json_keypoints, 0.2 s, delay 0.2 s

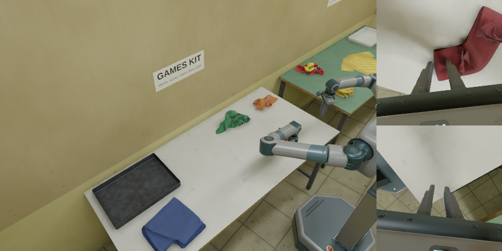R 505 -258 152, 0 0 -100, 77 -63 0, 26. L 486 132 18, 3 -5 -100, 56 -83 6, 34. Base. Camera -200 1450 1625, 60 -40 -70, -60 -79 -6
{"right": {"points": [504.1, -258.1, 271.8, 486.9, -243.2, 151.7, 522.2, -272.2, 151.8]}, "left": {"points": [482.4, 137.3, 137.6, 501.6, 109.2, 19.4, 471.4, 154.2, 16.3]}, "base": [0.0, 0.0, 0.000]}

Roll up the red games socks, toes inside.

{"right": {"points": [504.9, -258.3, 271.2, 487.6, -243.2, 151.2, 522.9, -272.3, 151.2]}, "left": {"points": [485.3, 134.4, 133.8, 502.6, 108.4, 15.1, 474.1, 150.9, 12.8]}}
